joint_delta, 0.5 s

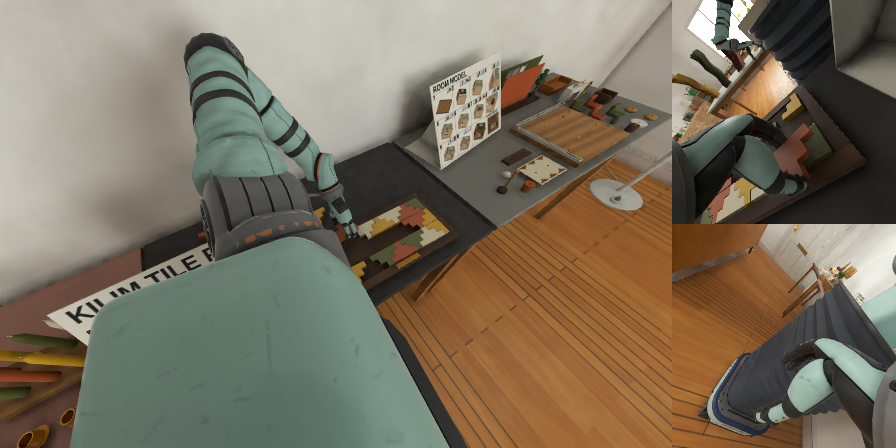R joints 51 64 -78 115 129 -95 -83, 253 -232 65, 0 0 -100, -98 22 0, 65, tips 13 1 105, 18 78 105, 3 78 105. L joints -21 104 -34 114 -33 34 49, 191 411 63, 0 -1 -100, -27 96 -1, 47, tips 12 -9 105, 17 -68 105, 4 -68 105. Torso joints 316. Base. Head 66 54. Camera 49 68 635, 19 54 -82, 91 -41 -5

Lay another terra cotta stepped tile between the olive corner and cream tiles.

R500501500502499500501499t500500500i500500500m500500500 L630444447497272580623485t502467492i500522495m500513497
